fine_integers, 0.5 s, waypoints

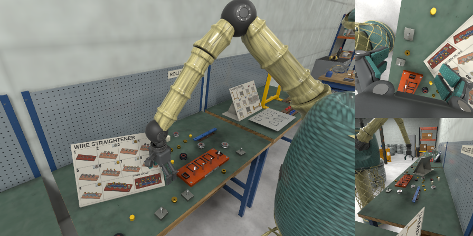R 633 74 203, -1 -10 -100, 94 -33 2, 112. Base. Camera 290 603 808, 41 -79 -46, -88 -47 2
63313,7371,20328,25068,17676,-1052,11192,0,0,0

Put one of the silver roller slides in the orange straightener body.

61697,13003,19777,24868,19152,15,11194,4,0,0
